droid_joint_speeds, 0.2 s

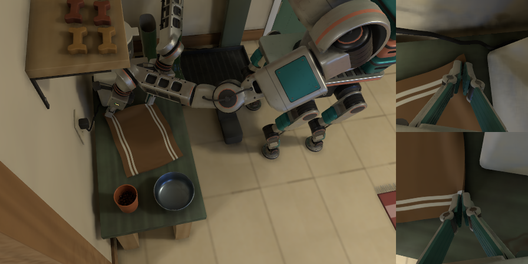R joints 129 3 -115 77 -133 61 -128, 750 45 31, 35 15 -93, 37 -93 -1, 3. L joints 105 2 -51 45 56 -76 37, 914 83 38, 39 -13 -91, -31 -95 0, 4. Torso joints 15. Camera 792 825 1080, -17 -49 -86, -98 21 7

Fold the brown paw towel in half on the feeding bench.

[0.15, 0.13, 0.17, 0.16, 0.21, 0.03, -0.07, 1.00, 0.05, 0.13, 0.09, 0.34, 0.21, -0.39, 0.67, 0.96, -0.002]
